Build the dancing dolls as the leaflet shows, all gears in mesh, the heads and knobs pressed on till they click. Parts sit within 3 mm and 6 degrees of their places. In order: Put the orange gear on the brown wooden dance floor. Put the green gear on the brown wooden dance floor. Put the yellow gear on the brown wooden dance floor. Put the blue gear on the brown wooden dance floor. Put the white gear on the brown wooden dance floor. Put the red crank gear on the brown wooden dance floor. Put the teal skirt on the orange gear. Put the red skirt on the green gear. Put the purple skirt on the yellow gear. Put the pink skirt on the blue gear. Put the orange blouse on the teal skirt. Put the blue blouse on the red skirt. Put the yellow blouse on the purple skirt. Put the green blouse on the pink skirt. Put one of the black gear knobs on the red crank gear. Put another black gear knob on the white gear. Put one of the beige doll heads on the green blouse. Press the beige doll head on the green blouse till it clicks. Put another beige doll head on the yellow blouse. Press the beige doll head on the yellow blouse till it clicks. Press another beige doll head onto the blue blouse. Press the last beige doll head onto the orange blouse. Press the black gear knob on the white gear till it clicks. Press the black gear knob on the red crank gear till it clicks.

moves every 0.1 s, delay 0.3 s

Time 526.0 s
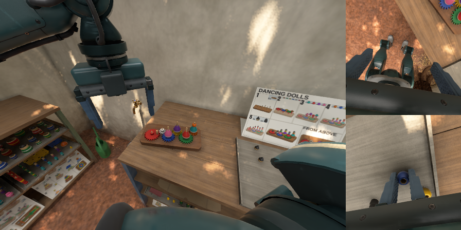C539 R681633302500600500591500459021e629539263 L474548305500600500593500537110e409515275

R481470507500498500500
R472476511500497500500
R464481514500496500500
R459484516500496501500
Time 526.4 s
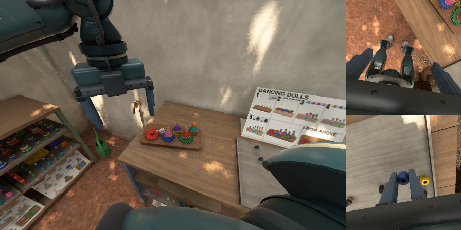C539 R677620303500600500592500461021e629531256 L474548305500600500593500537110e409515275

R456486518500496501500
R456487518500495501500
R454488519500495501500
R454489518500495500500
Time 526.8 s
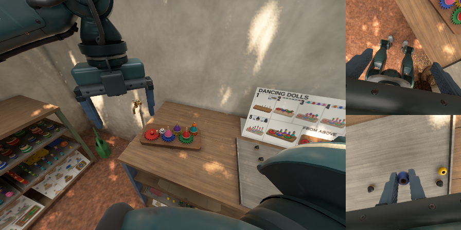C539 R660613310500600500594500467021e627522252 L474548305500600500593500537110e409515275

R454490519500495500500
R455490519500495501500
R455490520500494501500
R455491519500494500500
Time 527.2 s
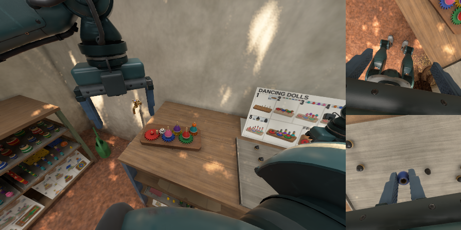C539 R643608317501600500596499473021e626519253 L474548305500600500593500537110e409515275

R454491519500494500500
R453492519500494501500
R452492518500494501500
R452493516500494500500
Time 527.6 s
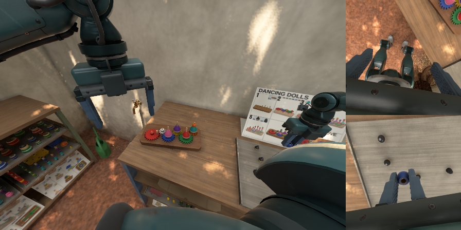C539 R623604326501600500598499481021e626518257 L474548305500600500593500537110e409515275

R453494515500494500500
R454496516500494501500
R453497516500494501500
R451498516500495500500
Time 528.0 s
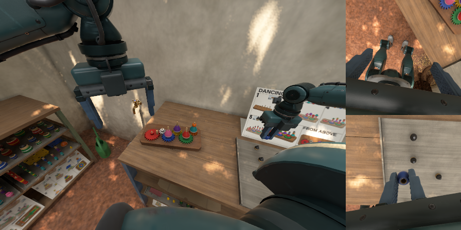C539 R603600334500600500600500490021e626522265 L474548305500600500593500537110e409515275

R450499515500495500500
R451500514500494500500
R452500514500494500500
R453501514500495500500
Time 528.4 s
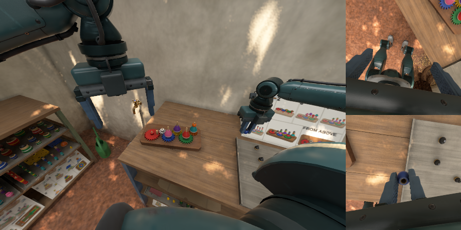C539 R580599342500600500600500500021e624536282 L474548305500600500593500537110e409515275

R453501515500496500500
R452501516501496500500
R451501516501495500500e463525536
R452501515500496500500
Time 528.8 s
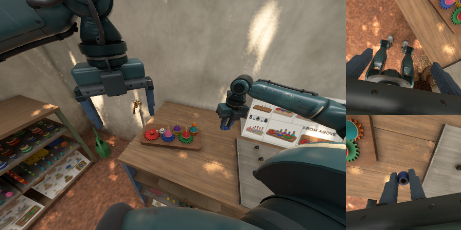C539 R562599347500600499600500507021e618549295 L474548305500600500593500537110e409515275

R455500513500497500500
R458500511500497501500e466507524
R463499511500497501500e471499520
R468499510
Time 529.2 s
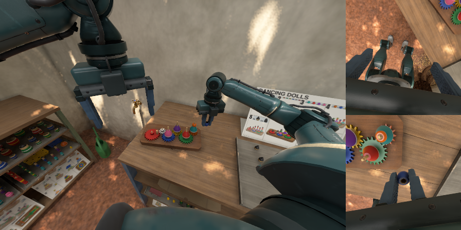C539 R541599354500600499599500513021e603561311 L474547305500600500593500537110e409515275

R474504508501499500500
R480509505
R488512503
R495513501
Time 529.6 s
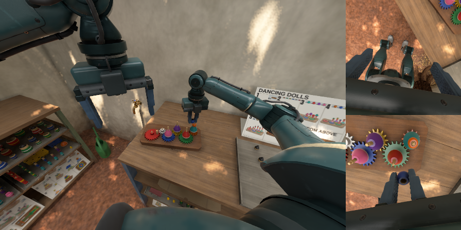C539 R525600359500600499599500516021e587563321 L474547305500600500593500537110e409515275

R498513500
R500512500
R501509500
R501506500
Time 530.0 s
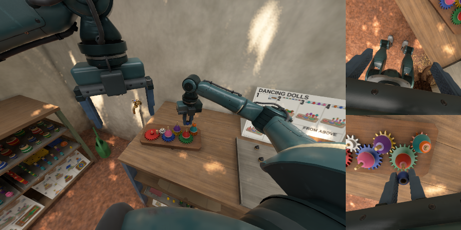C539 R522605360500600500599500516021e584566322 L474547305500600500593500537110e409515275

hold
R500501500
hold
hold
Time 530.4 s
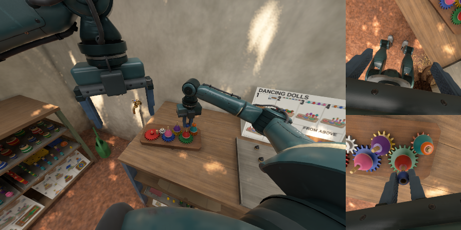C539 R522608360500600500599500516021e584567321 L474547305500600500593500537110e409515275

R500502500
R500503499
R500504499
R500503500
R500504500
R500505500
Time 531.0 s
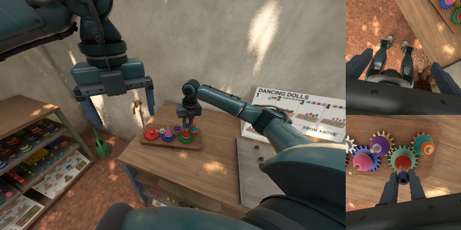C539 R522609360500600500599500516021e584567321 L474547305500600500593500537110e409515275

R500505499
R499504499
R499503499
R500504500
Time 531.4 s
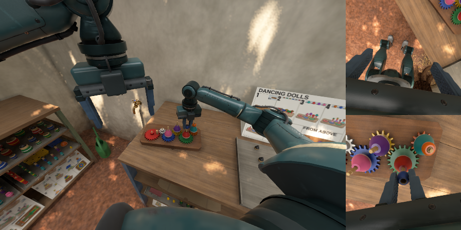C539 R522611360500600500599500516021e585568320 L474547305500600500593500537110e409515275

R500504500
R500504499
R500504499
hold
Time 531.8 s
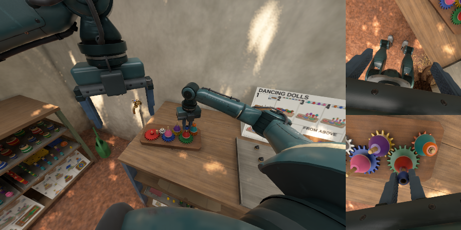C539 R522612360500600500599500516021e585568320 L474547305500600500593500537110e409515275

hold
R500503499
R500502499
hold
R500502500
hold
R500502500
R500501500
R500501500
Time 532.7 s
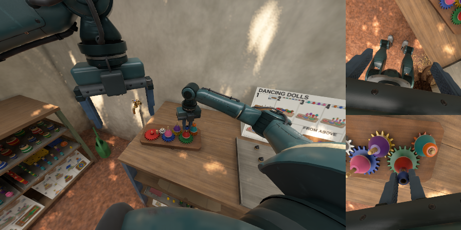C539 R522612360500600500599500516021e584568320 L474547305500600500593500537110e409515275

hold
hold
hold
R500502500
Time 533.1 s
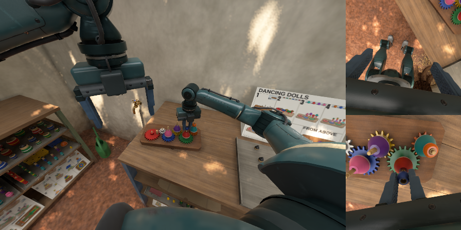C539 R522613360500600500599500516021e584568320 L474547305500600500593500537110e409515275

R501503500
R501504500
R501505500
R501506500
R501505501
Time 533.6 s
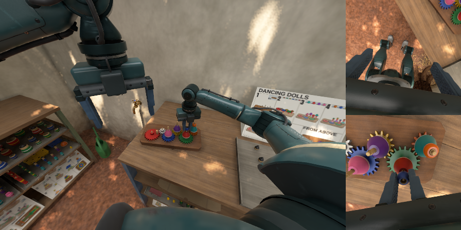C539 R522614360500600500599500516021e585569320 L474547305500600500593500537110e409515275

R501505500
R500505500
R500504500
R501503500
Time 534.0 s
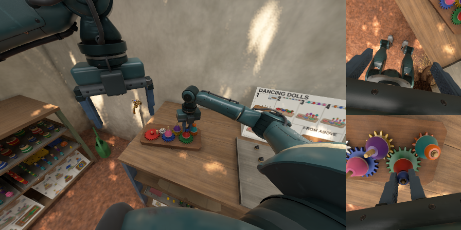C539 R522616360500600500599500516021e585570320 L474547305500600500593500537110e409515275

R501502500
hold
hold
R500502500500500500515
R500502500500500500512
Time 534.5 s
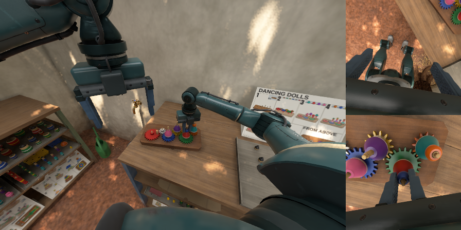C539 R522617360500600500599500516021e585570320 L474547305500600500593500537110e409515275

hold
R500499500
hold
hold
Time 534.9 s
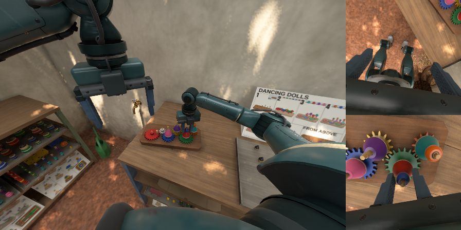C539 R522617360500600500599500516033e585570320 L474547305500600500593500537110e409515275

hold
R499497500
R499493499
R499486500
R500480501
R500476501
R502475500e501488504
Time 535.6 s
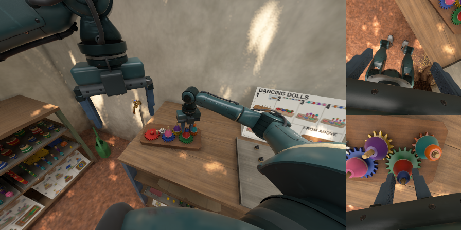C539 R522615360500600500599500516033e585569320 L474547305500600500593500537110e409515275

R507480498
R513486495
R520493493499502500500
R528498491499505500500
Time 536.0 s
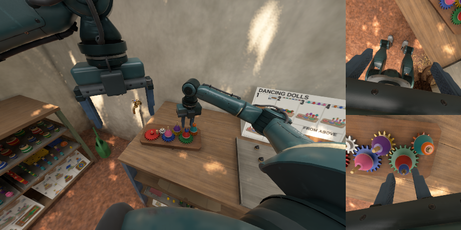C539 R522605360500600500599500516033e586565321 L474547305500600500593500537110e409515275

R536500489500507500500
R542500488500509500500
R546500488500511500500
R547501487500512500500
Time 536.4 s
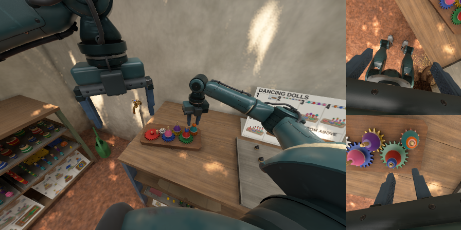C539 R530603357500600500599500513033e592563318 L474547305500600500593500537110e409515275

R548502485500513500500
R549503484499514500500
R548502486499515500500
R548501487500516500500
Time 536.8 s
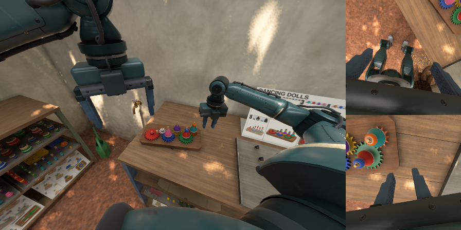C539 R549603352500600500600500497033e608558306 L474547305500600500593500537110e409515275

R546500487500516500500
R545499487499517500500
R544499486499517500500
R545500485500517499500e508471468
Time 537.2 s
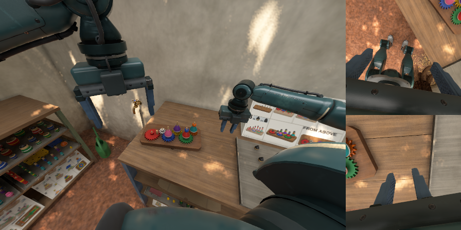C539 R572604344500600500596501472033e623541286 L474547305500600500593500537110e409515275

R544500485500517499500
R542500485500517500500
R541503483500517500500
R540504481500517500500
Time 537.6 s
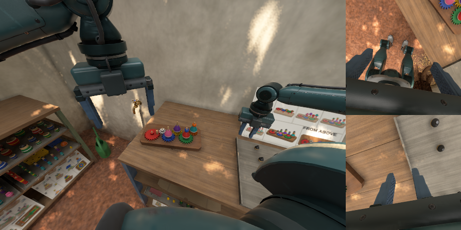C539 R589604339500600500588500452033e626531276 L474548305500600500593500537110e409515275

R541504479500517500500
R543502479500517500500
R543502479500517500500
R541502478500517500500
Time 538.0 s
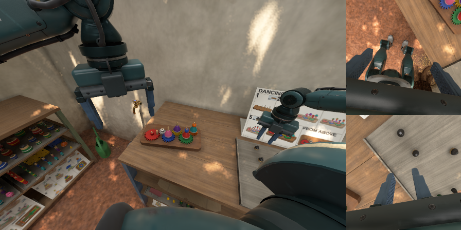C539 R609605330500600500570500429033e626520262 L474548305500600500593500537110e409515275

R541503477499517500500
R543504476499517500500
R543505475500517499500
R542505476500516499500
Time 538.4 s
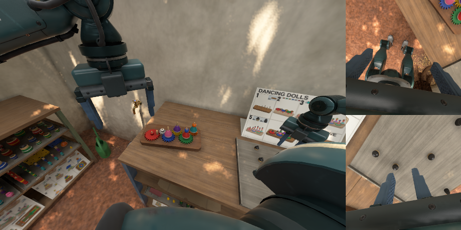C539 R624606322499600500553501415033e625516255 L474548305500600500593500537110e409515275

R542505476500515500500
R543505476500514500500e501507490
R544504475500514500500
R543504475500513500500
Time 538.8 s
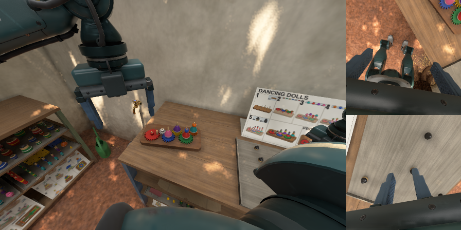C539 R644608310499600500527500404033e624515248 L474548305500600500593500537110e409515275

R544505475500511499500
R544506476499510499500
R540507479499508500500
R535509481500505500500
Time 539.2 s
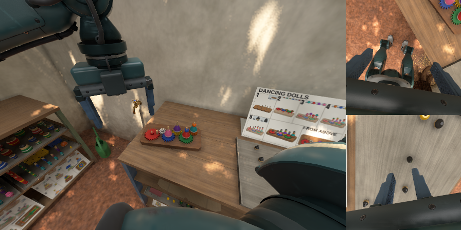C539 R663610299499600501508501400033e625519245 L474547305500600500593500537110e409515275

R527513485
R520517488500501499500
R512521493
R507524497
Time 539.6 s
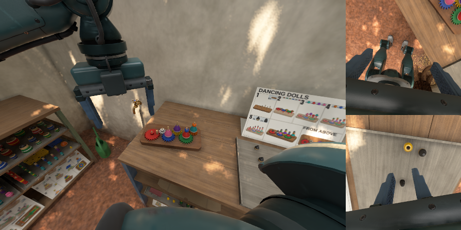C539 R679613290499600500498500400033e628526247 L474547305500600500593500537110e409515275

R503521500
R501517500
R500512499
R500507500
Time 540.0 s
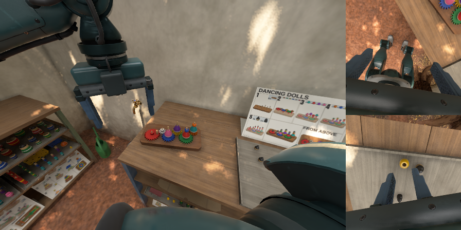C539 R684623287499600500497500400033e629533250 L474547305500600500593500537110e409515275

R500503500
hold
hold
R499502500
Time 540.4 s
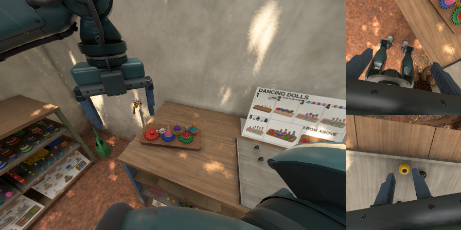C539 R684627287500600500497500400033e629535251 L474547305500600500593500537110e409515275

R498505500
R497509499
R498511498
R499511499
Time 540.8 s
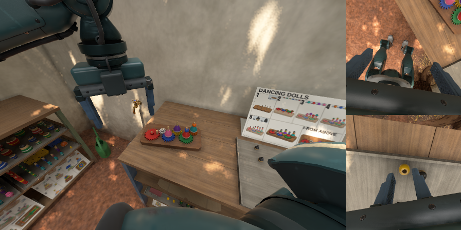C539 R684628287500600500497500400033e629536251 L474547305500600500593500537110e409515275

R500510500
R500510500
R500510500
R500508500
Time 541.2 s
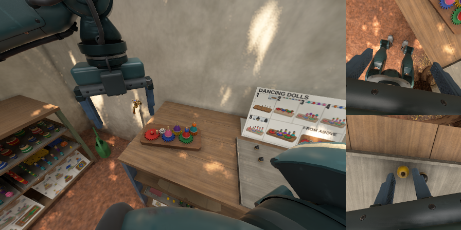C539 R683633286500600500497500400033e630538252 L474547305500600500593500537110e409515275

R499505500
hold
hold
hold
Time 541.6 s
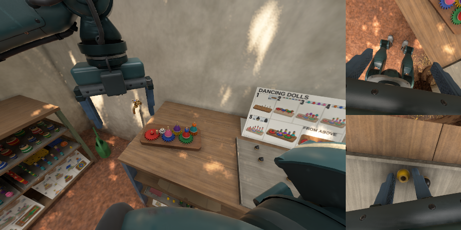C539 R683636286500600500497500400033e630540253 L474547305500600500593500537110e409515275

R500500500500500500492
hold
R500500500500500500492
hold
R500500500500500500492
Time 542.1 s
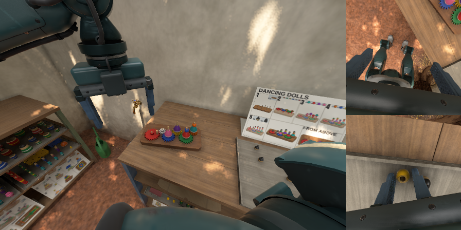C539 R683636286500600500497500400025e630540253 L474547305500600500593500537110e409515275

hold
hold
hold
hold
